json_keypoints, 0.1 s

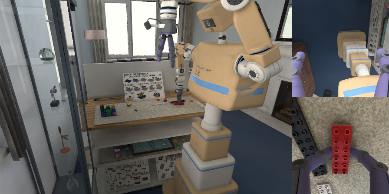R -26 -549 28, 0 0 -100, 17 98 0, 25, tips 0 -20 145, 0 21 146. L 397 182 545, 4 0 -100, 0 -100 0, 126, tips 0 75 146, 0 -74 147. Base. Camera 623 795 641, -22 -91 -35, -97 24 -1
{"right": {"points": [-26.4, -548.7, 148.0, -30.2, -570.8, 28.0, -22.4, -526.6, 28.0], "thumb": [0.0, -20.2, 145.4], "index": [0.0, 21.3, 146.1]}, "left": {"points": [392.0, 182.2, 664.6, 397.2, 109.3, 544.7, 397.2, 255.4, 544.7], "thumb": [0.0, 74.5, 146.0], "index": [0.0, -74.1, 146.5]}, "base": [0.0, 0.0, 0.000]}

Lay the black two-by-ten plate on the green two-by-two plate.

{"right": {"points": [-23.5, -533.9, 155.3, -25.9, -548.8, 35.3, -20.6, -519.0, 35.3], "thumb": [0.0, 3.3, 134.6], "index": [0.0, -13.0, 128.9]}, "left": {"points": [392.0, 182.4, 664.7, 397.2, 109.4, 544.7, 397.2, 255.5, 544.8]}}
